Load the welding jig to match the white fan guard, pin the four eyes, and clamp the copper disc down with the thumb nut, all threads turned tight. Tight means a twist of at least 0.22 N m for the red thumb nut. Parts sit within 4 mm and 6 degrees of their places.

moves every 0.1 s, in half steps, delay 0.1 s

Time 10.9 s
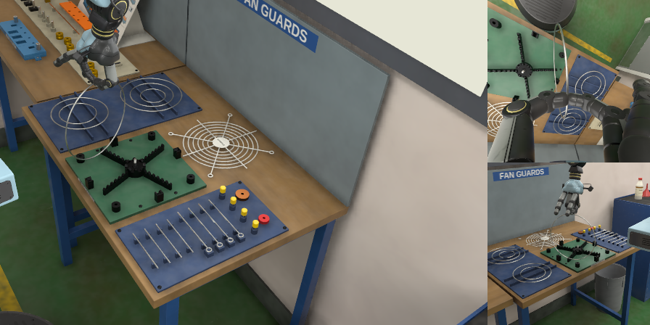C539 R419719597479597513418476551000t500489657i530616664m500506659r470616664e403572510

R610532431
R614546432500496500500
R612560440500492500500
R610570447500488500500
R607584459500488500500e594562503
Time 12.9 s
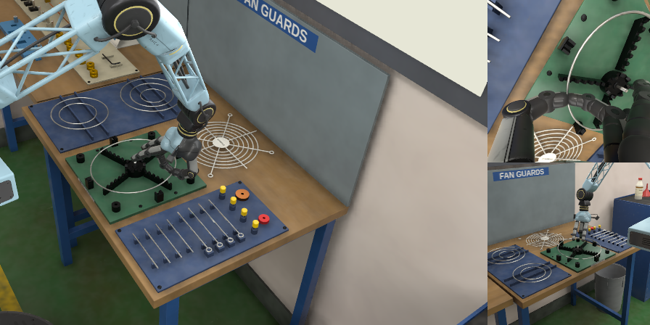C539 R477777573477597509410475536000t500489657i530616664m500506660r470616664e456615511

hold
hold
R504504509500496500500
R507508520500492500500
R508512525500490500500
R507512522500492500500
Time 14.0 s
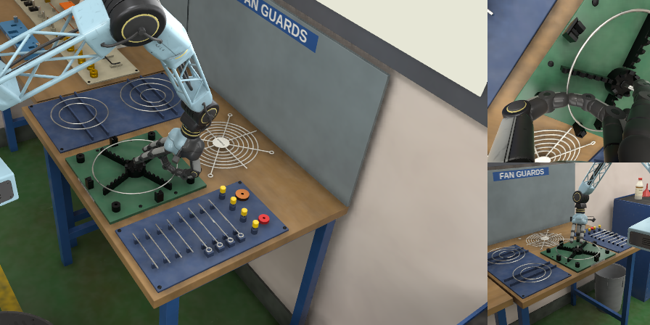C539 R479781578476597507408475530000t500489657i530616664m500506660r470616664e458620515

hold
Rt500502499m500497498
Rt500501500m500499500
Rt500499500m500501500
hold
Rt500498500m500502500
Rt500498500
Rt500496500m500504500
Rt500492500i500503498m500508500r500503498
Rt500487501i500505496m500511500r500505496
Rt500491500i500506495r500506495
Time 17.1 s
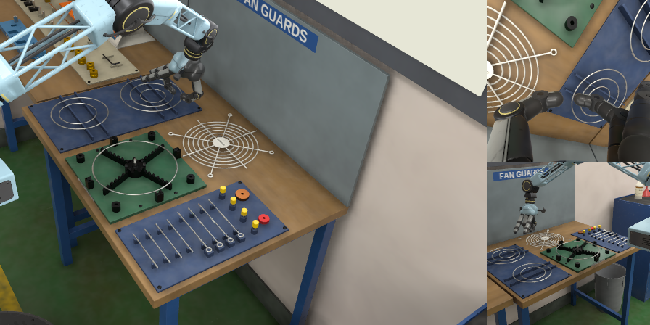C539 R473762665476597509411474538017t500479658i530623658m500519660r470623658e443645567

R494560589502504499500
R498576555
R501574529
R501554511
R503530503
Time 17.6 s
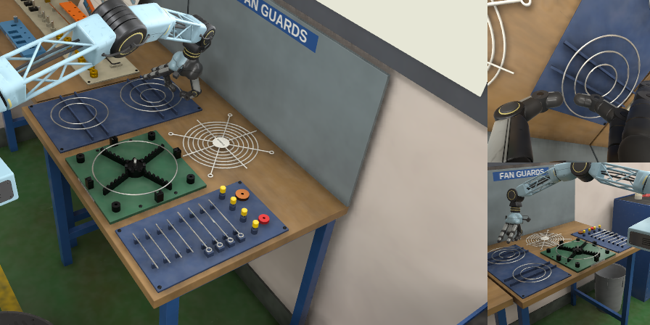C539 R471777682476597510412474540017t500479658i530623658m500519660r470623658e439668579

R502510500
R500504498
hold
hold
hold
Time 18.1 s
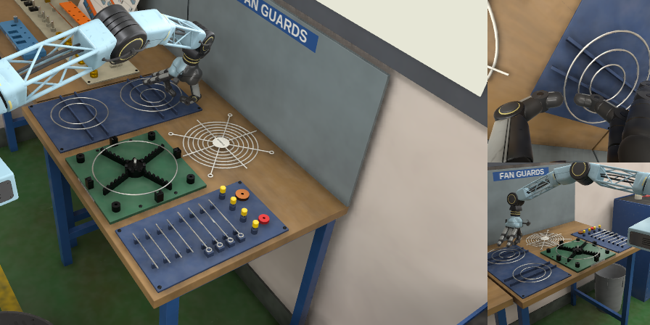C539 R472780682476597511412474540017t500479658i530623658m500519660r470623658e439668579

R500514498
R500528498
R500536498
R500530500
R500518500
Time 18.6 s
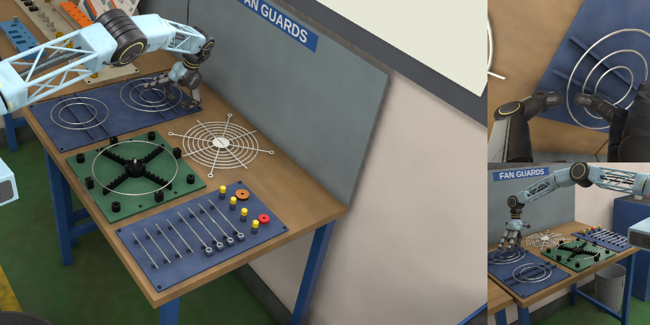C539 R472785681476597511412474540017t500479658i530623658m500519660r470623658e439672580

hold
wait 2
Rt500501500m500498500
Rt500505500m500495500
hold
Rm500495500
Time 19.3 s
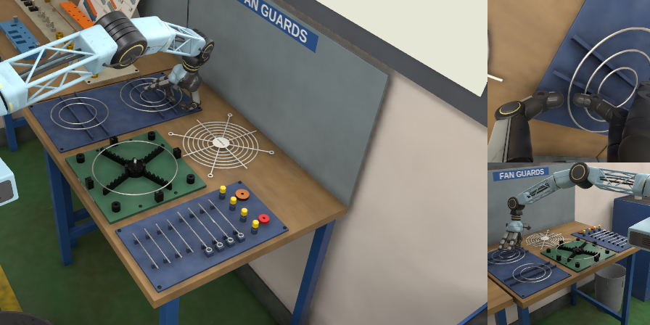C539 R472786681477597511412474540011t500482658i530623658m500515660r470623658e439673580

Rt500504500m500495500
Rm500495500
Rt500504500m500495500
Rt500504500m500495500
R500498498t500504500m500499500
R500494498t500502498i500501499m500496497r500501499
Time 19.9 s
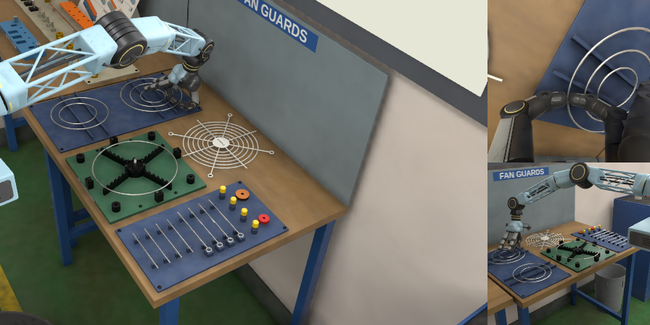C539 R472786682477597511412474540000t500486658i530623658m500509661r470623658e439673580

R498486500t500506495i500498502m500488492r500498502
R498468501t500511492i500494505m500480486r500494505
R495446503t500512492i500491507m500479486r500491507
R488418505i500491507m500482488r500491507
R479398509t500509495i500494504m500485491r500494504
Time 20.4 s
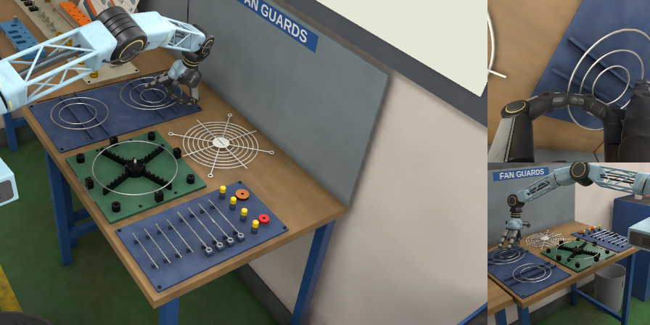C539 R471779682477597511412474540000t500488656i530614666m500506659r470614666e439665579

R463382517t500507497i500499500m500488493r500499500
R449376524t500504498i500503498m500492495r500503498
R430378532t500502499i500508495m500496497r500508495
R416386537t500501499i500510493m500497498r500510493
R405402542i500508494r500508494
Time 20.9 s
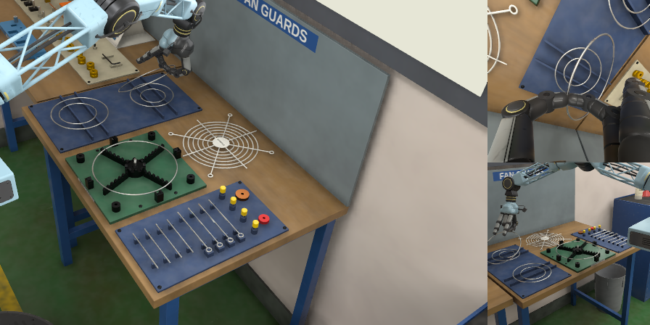C539 R459749688477597511412474540000t500488657i530611668m500506659r470611668e431644578

R395414548i500507495r500507495
R385432553
R383442555
R402438543i500502498r500502498
R434424525
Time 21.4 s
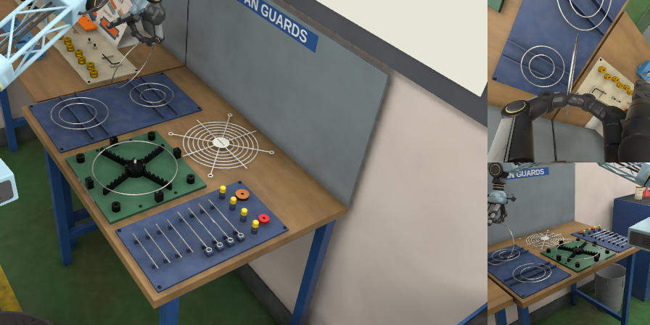C539 R429729701477597511412474540000t500488657i530618662m500506659r470618662e417634584

R479422478500502500500i500499500m500496498r500499500
R515434434i500497502r500497502
R544460391499504498500
R555484374
R557498364497504497500
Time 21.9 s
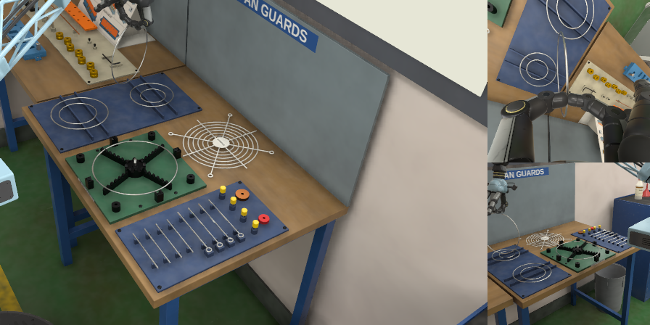C539 R431716687479597511412476542000t500488657i530616664m500505659r470616664e418614569

R557500364497504497500
R555498363497504497500e510430412
R555498363496504499500e506438413
R557500364496504499500
R557500364497504497500
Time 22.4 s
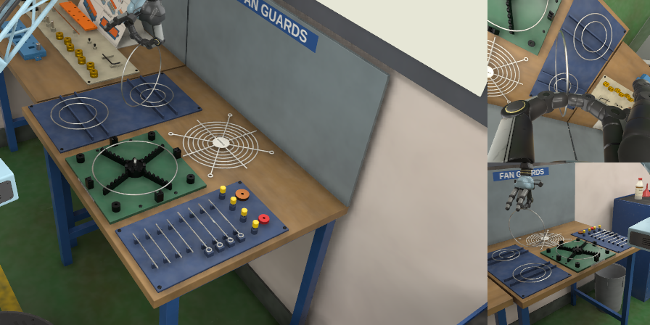C539 R445716653482598511413479545000t500488657i530616664m500505659r470616664e421596546

R557498364497502497500
R555498365497502497500
R554500367497504497500
R555500365495504497500
R555498365495504497500
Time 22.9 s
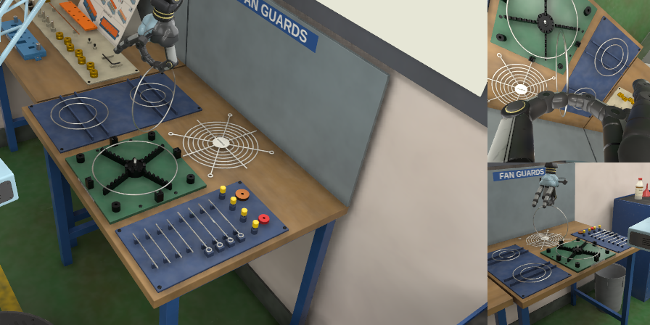C539 R459716619485598510414482548000t500488657i530616664m500505659r470616664e420585525

R554498367497504497500
R556500368497504497500
R553500371497504497500
R548502382
R542506399496502499500
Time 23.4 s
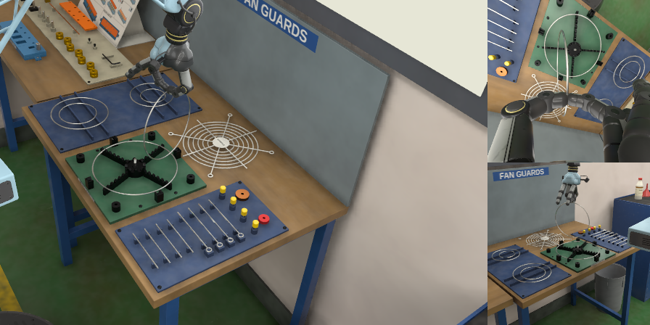C539 R473716586488599508415485551000t500488657i530616664m500505659r470616664e418579509

R529522427496502499500
R520534455
R507534479
R504522493
R500510500
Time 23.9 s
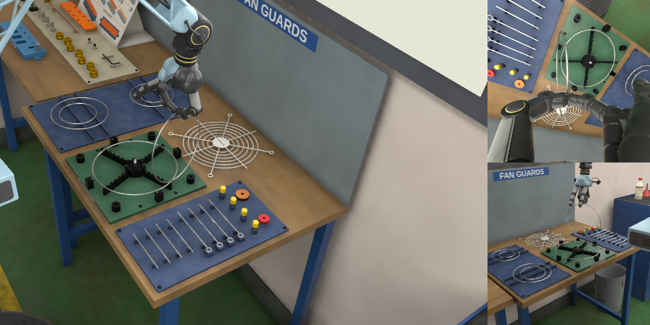C539 R478722572488599507416486552000t500488657i530616664m500505659r470616664e421581506

hold
hold
hold
R486502505
R472506512
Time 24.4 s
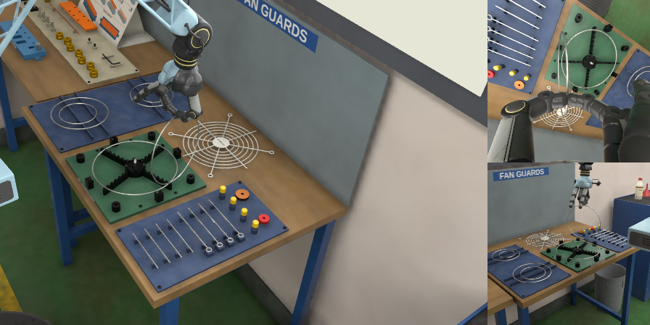C539 R478723573489599507416487552000t500488657i530616664m500505659r470616664e421581506

R463512517
R463516517
R472520513
R476522513
R456522528
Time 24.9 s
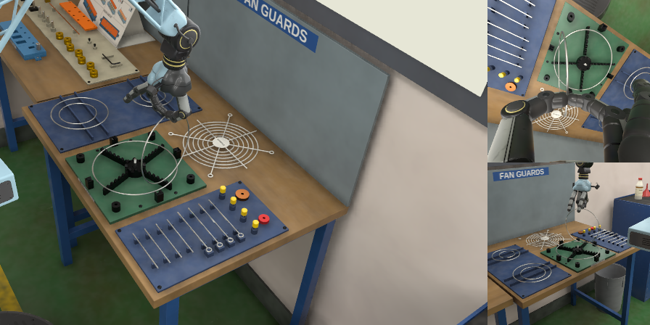C539 R470727576489599507416487552000t500488657i530616664m500505658r470616664e420580509

R429524546
R401540557500496500500
R390554559500492500500
R389570548500486500500
R392582537500484500500
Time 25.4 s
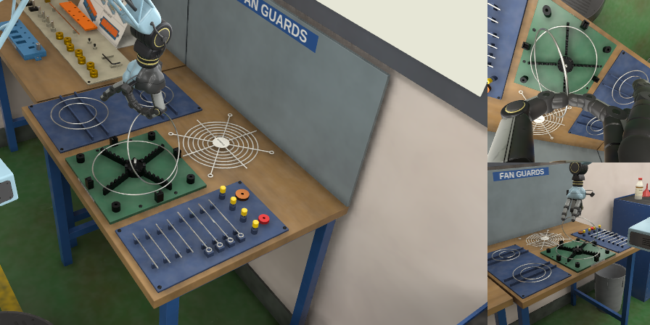C539 R447737590489599506413488548000t500488656i530616664m500507658r470616664e416581519

R399596524500482500500
R407606516501482502500
R421614509501484502500t500501501
R437618505502488500500m500494497e525560589
R456608503
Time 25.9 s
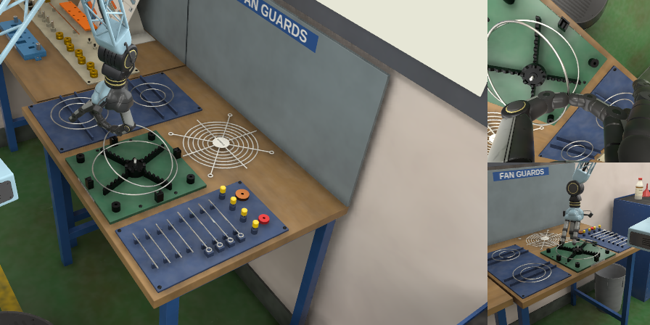C539 R424763594488599504407487535000t500489657i530616664m500508660r470616664e421592538

R474590506
R487558503m500493496
R494532500
Rm500494496
R500504500
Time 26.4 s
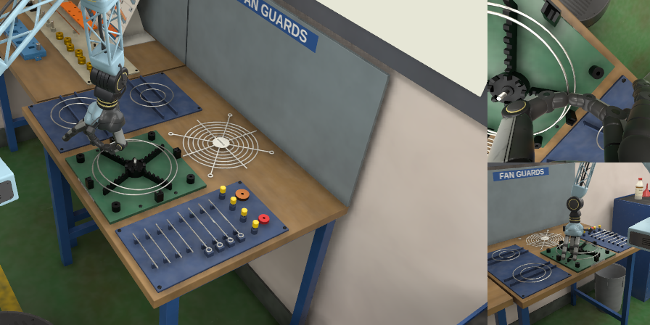C539 R420777595488599505407487535000t500488657i530616664m500507660r470616664e424600549

hold
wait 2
R500510506500504500500
R501520513500508500500
R501526513
R500522506500504500500
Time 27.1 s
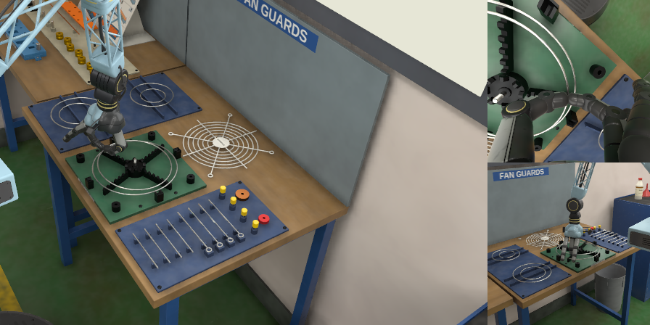C539 R421780597488599505408487538000t500488657i530616664m500507660r470616664e425603552

R500514500
R500504500
hold
hold
hold
Rt500501500m500497498
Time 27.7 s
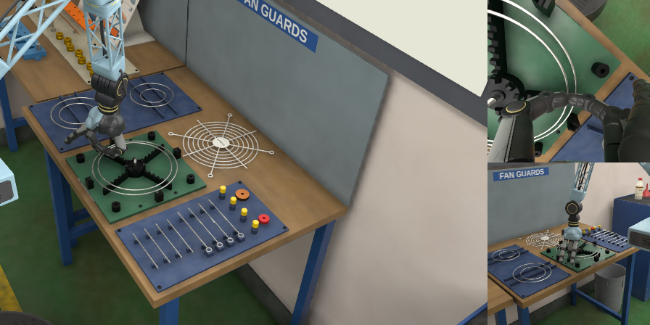C539 R421782597488599505409487539000t500488657i530616664m500506660r470616664e425604553

R500500500t500499500m500499500
Rm500501500
hold
Rt500498500m500502500
Rm500502500
Rt500494500i500501500m500506500r500501500
Rt500491500i500505497m500510500r500505497
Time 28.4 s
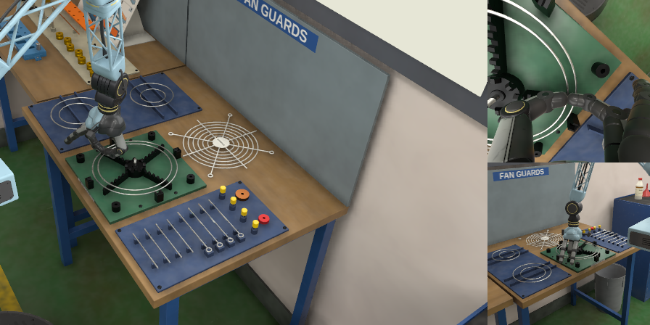C539 R421782597488599505409487539000t500486658i530616664m500508660r470616664e425604553

Ri500506495m500510500r500506495
Rt500493501i500505495r500505495
Rt500495501i500505496r500505496
Ri500503497r500503497
R500488500
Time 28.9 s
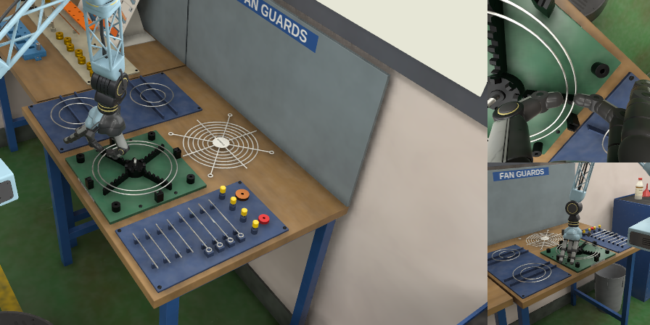C539 R420782597488599505409487539018t500478657i530620661m500519660r470620661e425604553

R500468500i500505496r500505496
R498438516500498500500t500500501i500508493r500508493
R493412546500494502500t500502500
R486418587501488504500t500503500i500504496r500504496
R481452623501484504500
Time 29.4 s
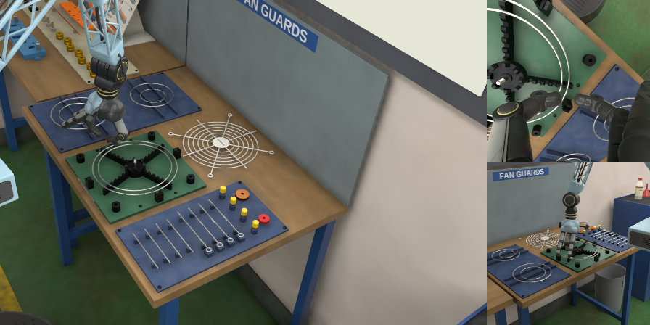C539 R419765608487599505407486534018t500478658i530625657m500519660r470625657e420596547

R477486647500482506500e497542559
R473500656500480506500
R476512644503482505500
R480532627503484503500
R486554597503488503500
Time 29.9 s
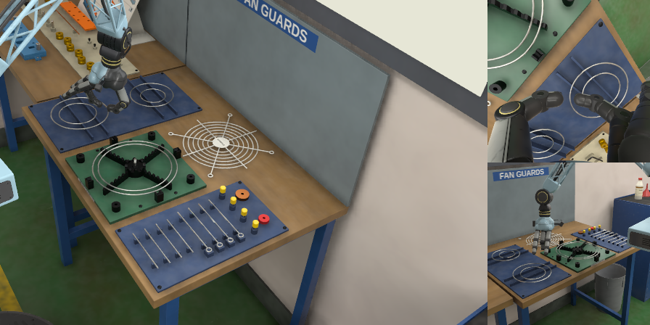C539 R413767641482598503404482520017t500479658i530625657m500519660r470625657e421610564

R489570561501492502500
R495564528
R500542508
R501520502
hold
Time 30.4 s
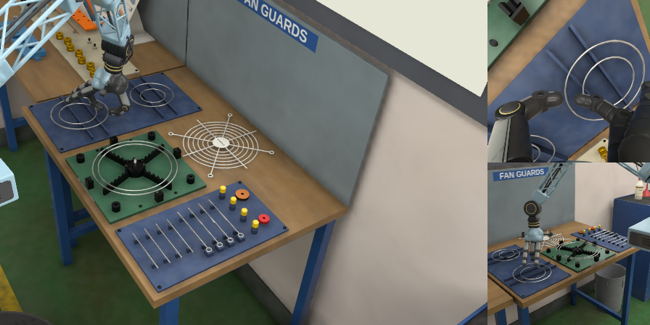C539 R412779649481598502403481517017t500479658i530625657m500519660r470625657e423623573

hold
hold
R500516500
R500530500502500499500
R500538498
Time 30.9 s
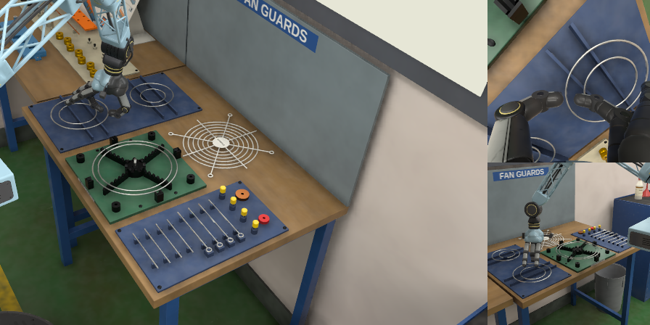C539 R412782649481598503403481517017t500479658i530625657m500519660r470625657e423625574

R500530498
R500518498
hold
hold
hold
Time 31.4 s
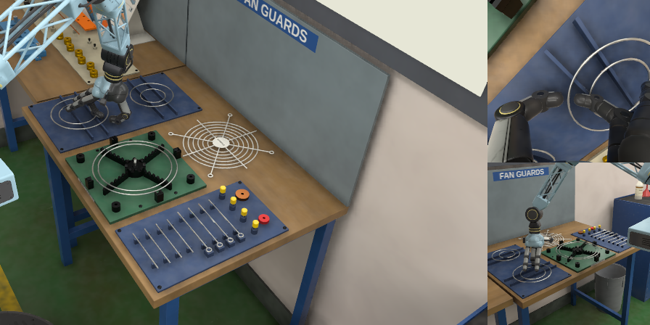C539 R412787649482598504403481516017t500479658i530625657m500519660r470625657e424627575

hold
Rt500503500m500497501
Rt500505500m500495501
Rm500495500
Rt500504500m500494500
Rt500504500m500494500
Rt500504500m500495500
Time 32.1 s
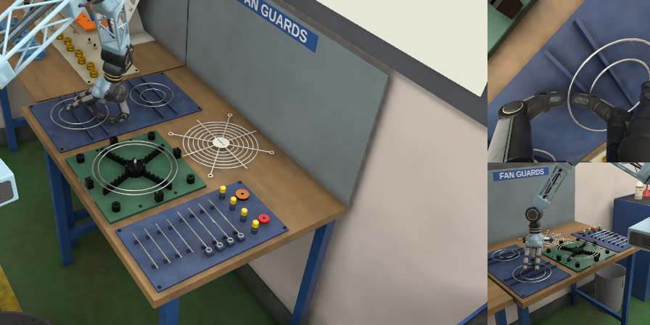C539 R412787649482598504403481516006t500484658i530625657m500513660r470625657e424627575

Rt500504500m500495500
Rt500501499m500499499
Rt500504497i500497503m500492495r500497503
Rt500509493i500493506m500484489r500493506
Rt500513491i500493506m500478485r500493506
Rt500512492i500492506m500480487r500492506
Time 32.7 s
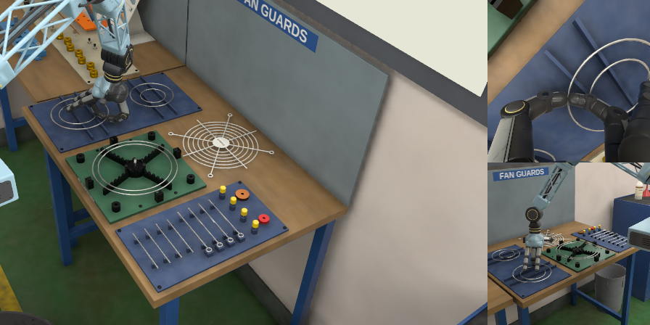C539 R412787649482598504403481516000t500487657i530621660m500508659r470621660e424627575

R500496500t500512492i500492506m500480487r500492506
R500490500t500512493i500492506r500492506
R498474500i500492505r500492505
R496452501i500492505r500492505
R487424503i500492505r500492505
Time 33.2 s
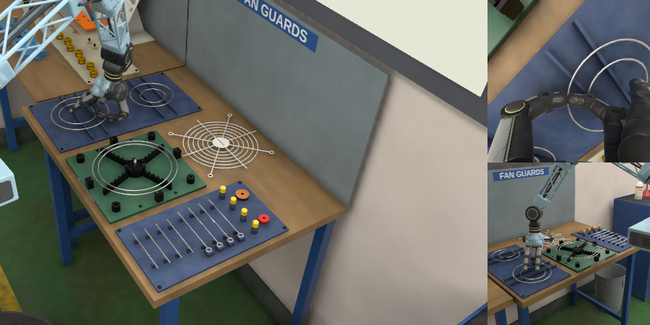C539 R412783649482598504403481516000t500487657i530609669m500507659r470609669e423624573

R472398505i500492505r500492505
R453380507i500492505r500492505
R433374512
R412382515t500510495i500497501m500485491r500497501e434424475
R394396519t500508496i500501499m500488493r500501499e427436486
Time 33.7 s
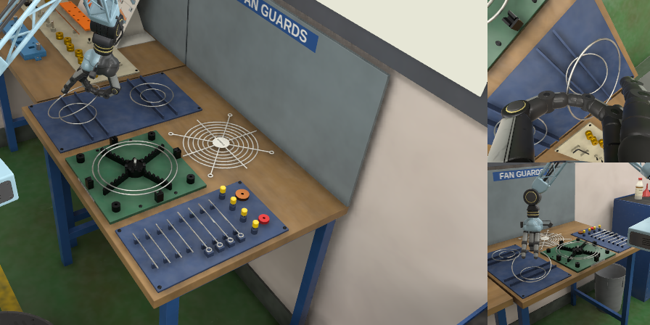C539 R401756651482598504403482516000t500489656i530599675m500505658r470599675e411604565

R379414521t500505497i500503498m500491495r500503498e427448494
R370432523t500503498i500506497m500495497r500506497e429462503
R388432517t500501499i500509495m500498499r500509495e439464497
R426416508i500510494r500510494e454460476
R486414482500502502500i500510494r500510494e479452451
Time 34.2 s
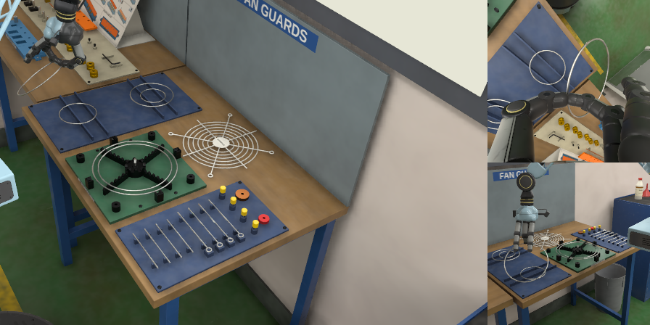C539 R372736656482598504403482516000t500488657i530605671m500506660r470605671e394593563

R545434445500506502500i500508495r500508495
R590466415500510500500i500505496r500505496
R608488399498512500500i500503498m500497498r500503498
R613498397498512500500m500496497
R612500399498514500500t500504498i500500499m500494497r500500499
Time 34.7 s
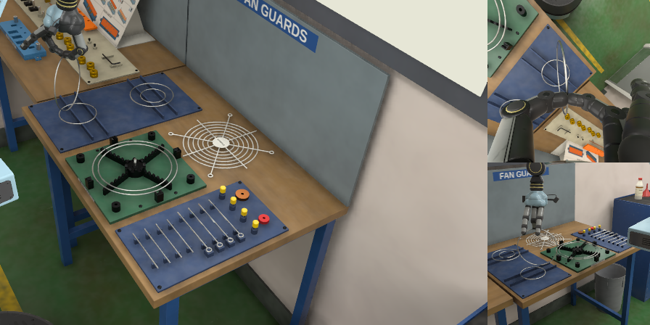C539 R387724639483598505404482523000t500488658i530615665m500506660r470615665e398582544

R612500399498514500500t500505498i500500499r500500499
R613500397499512498500i500499500m500493496r500499500
R613500397497512497500t500506497i500498502m500492495r500498502
R612500399497512497500i500496503m500491494r500496503
R610500398496512499500
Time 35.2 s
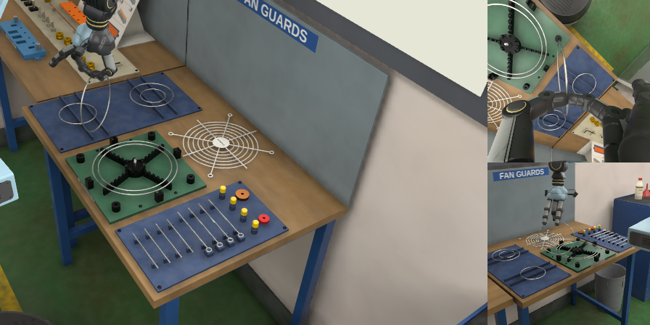C539 R419724611485599507408484535000t500488658i530613666m500506660r470613666e403576526

R610500398498512500500t500507496i500496502m500489493r500496502
R610498398499512498500
R610500398497512497500t500504498m500493496
R610500400497514497500t500503498i500503499m500495497r500503499
R612500400499514498500i500504498r500504498
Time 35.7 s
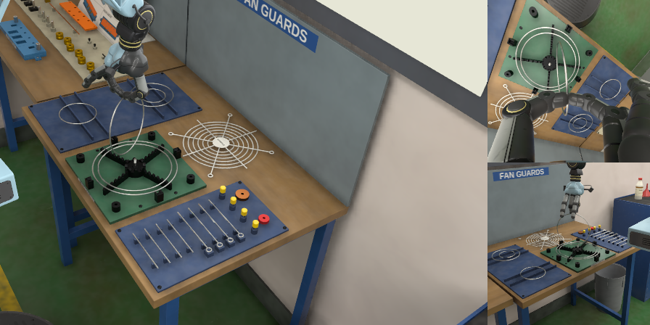C539 R444724588487599507411485543000t500488658i530609668m500506660r470609668e409575512

R605500405499512498500i500505497r500505497
R594502414497510497500e521506474
R572514434497508497500e522510485
R551530455498506500500e528516495
R527538474e529518501
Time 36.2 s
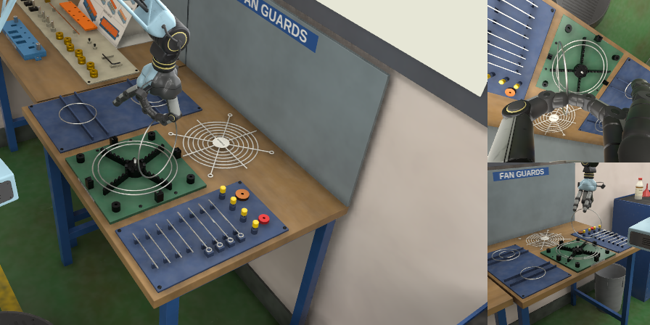C539 R468727566488599507416486552000t500488658i530615665m500506660r470615665e415577505

R513528491e519512505
R502516499499500498500e509504504
hold
hold
hold
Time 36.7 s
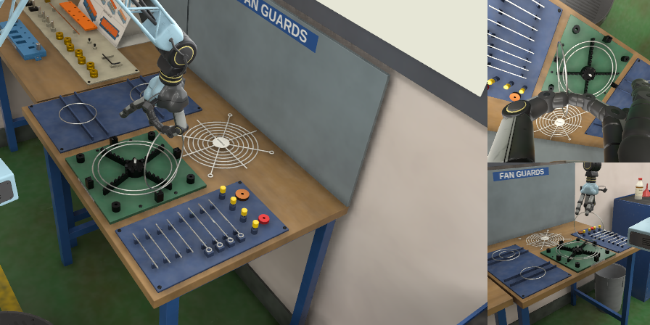C539 R470731564489599507416487552000t500488658i530615665m500506660r470615665e418579506

R484504506
R470508513
R458512518i500501499r500501499
R460514521
R469520515
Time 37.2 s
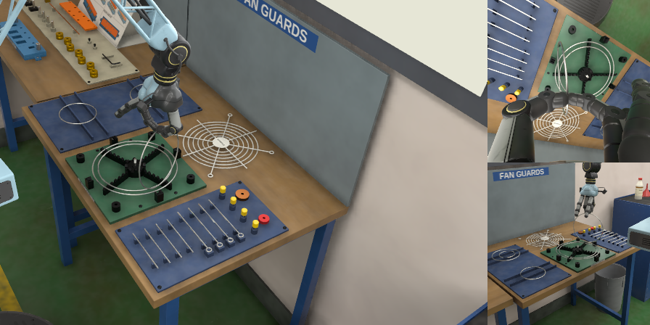C539 R464733567489599507416487552000t500488658i530615665m500506660r470615665e417578508

R479526511
R463532524
R435538545500502500500
R412554569500508500500
R410570580500514500500
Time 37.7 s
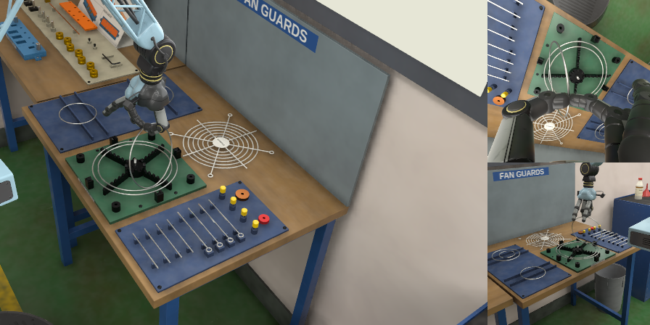C539 R452738574490599507416488553000t500489656i530616664m500508659r470616664e415579516

R418578587500520502500
R433586586502524500500
R448600584502524500500
R458608576502520500500
R471604557500512500500
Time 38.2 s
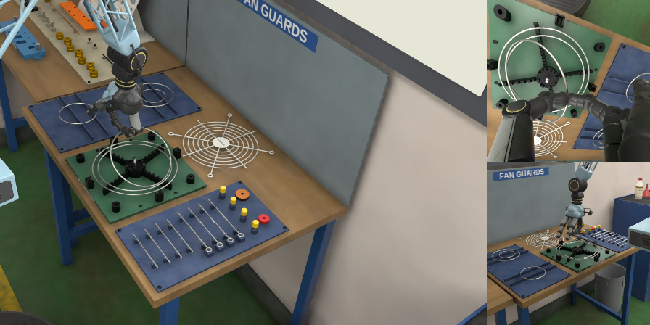C539 R434760595490599508427487568000t500488658i530616664m500506660r470616664e419592541

R481592534500506498500
R489562518502502499500
R494534507
R500512502
hold
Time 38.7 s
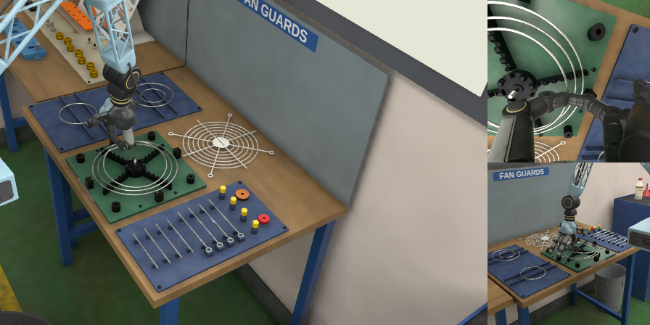C539 R430777602491599509430487570000t500489658i530616664m500506660r470616664e423602552

Rt500504498i500499501m500494497r500499501
hold
Rt500505497i500497502m500492496r500497502
hold
Rt500506496i500497502m500491494r500497502
R500504502500502500500t500507496i500497502m500490494r500497502
R500514506500504500500
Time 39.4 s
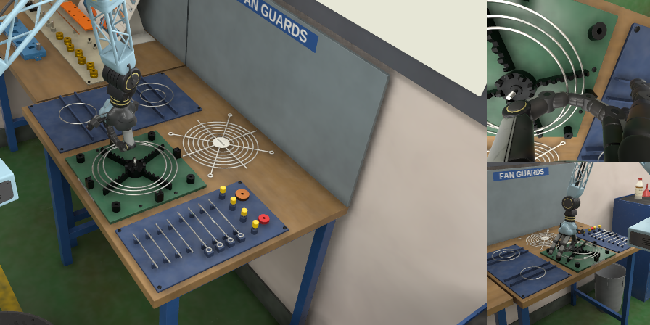C539 R430777603491599509431487571000t500489658i530612667m500506660r470612667e423602552

R501524511500504500500t500508495i500497502m500489493r500497502
R500526506t500506496m500491494
R501520502t500504498i500499500m500495497r500499500
Rt500503498i500503498r500503498
Ri500505497r500505497
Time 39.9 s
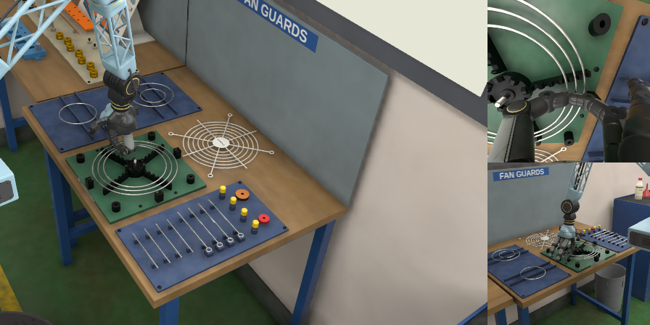C539 R431782604491599509432487572000t500489658i530611667m500506660r470611667e425606556

hold
Ri500503498r500503498
Rm500496498
Rt500501499i500499500m500498499r500499500
Rt500499500i500499501m500501500r500499501
R500500500
Rt500499500m500502500
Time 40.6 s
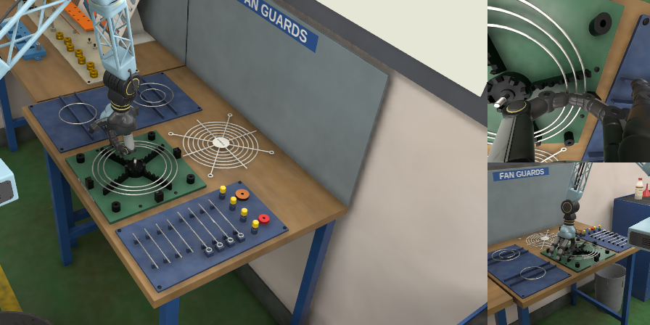C539 R431782604491599509432487572000t500488658i530614665m500506660r470614665e425606555

Rt500498500
Rt500497500m500503500
Rt500492500i500503498m500508500r500503498
Rt500491500i500507495m500511500r500507495
Ri500508493r500508493
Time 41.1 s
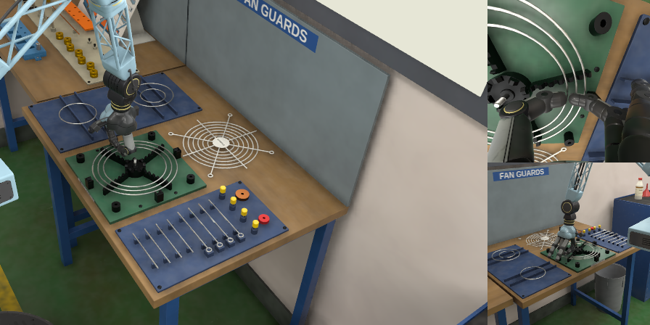C539 R431782604491599510432487572009t500482658i530617664m500513660r470617664e425606556

Rt500496500i500506494r500506494
Rt500499500i500505496r500505496
Ri500505496r500505496
Rr500508493
R500498500i500505496r500505496
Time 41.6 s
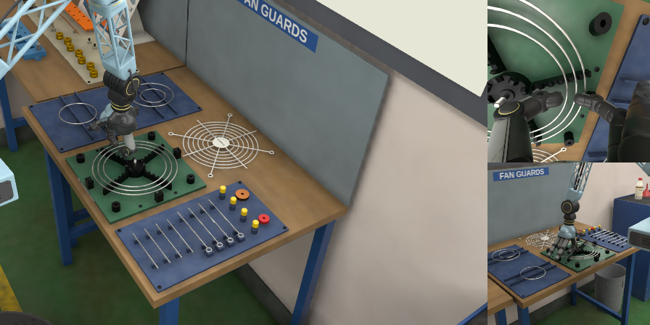C539 R431782604491599510432487572018t500478658i530622659m500519660r470623659e425606555

R500480500r500502498
R501456502e478468482
R508422518502502500500e469450467
R516400543503504503500e469446461
R533416583505504505500e491476479
